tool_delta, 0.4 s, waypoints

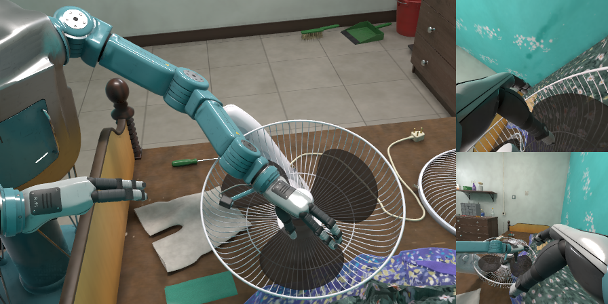R -225 494 550, 35 68 64, 93 -34 -15, 96, tips 15 -12 123, 21 106 124, 4 106 125. L 121 734 661, 44 87 -21, -61 46 64, 96, tips 15 12 123, 21 -106 124, 4 -106 125. Camera 971, -4 60 80, 100 7 0

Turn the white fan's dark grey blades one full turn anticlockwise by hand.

R500500500500500500500 L446459522501500500500t500500500i500500500m500500500
